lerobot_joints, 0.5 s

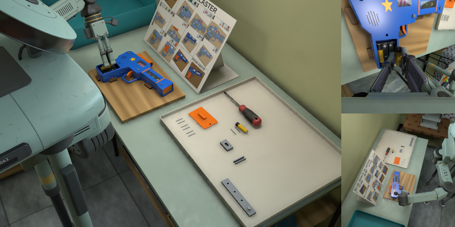R joints -102 104 90 84 46 105 21, 502 358 93, -8 -53 -84, -13 -83 54, 13. Torso joints 555. Base. Camera -41 -734 1004, 43 56 -71, 78 -62 -3
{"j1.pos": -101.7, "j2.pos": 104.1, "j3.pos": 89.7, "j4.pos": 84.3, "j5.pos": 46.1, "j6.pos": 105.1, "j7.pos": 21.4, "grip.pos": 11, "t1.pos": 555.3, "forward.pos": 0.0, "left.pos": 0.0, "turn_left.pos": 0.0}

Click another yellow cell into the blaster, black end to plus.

{"j1.pos": -101.7, "j2.pos": 104.1, "j3.pos": 91.0, "j4.pos": 84.8, "j5.pos": 46.6, "j6.pos": 103.8, "j7.pos": 22.0, "grip.pos": 0, "t1.pos": 555.1, "forward.pos": 0.0, "left.pos": 0.0, "turn_left.pos": 0.0}
